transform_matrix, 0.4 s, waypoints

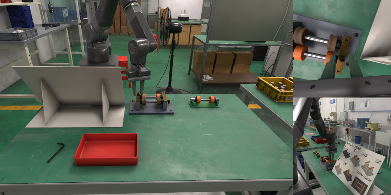R 492 226 91, 0 0 -100, 22 -98 0, 26. Base. Camera 1335 141 504, -88 13 -46, 14 99 2
matrix: 0.976 0.216 -0.003 0.492 0.216 -0.976 0.001 0.226 -0.003 -0.001 -1.000 0.091; gripper: 0.026
base: 0.000 0.000 0.000

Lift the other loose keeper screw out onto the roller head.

matrix: 0.754 -0.657 -0.003 0.492 -0.657 -0.754 0.002 0.226 -0.003 0.001 -1.000 0.091; gripper: 0.020
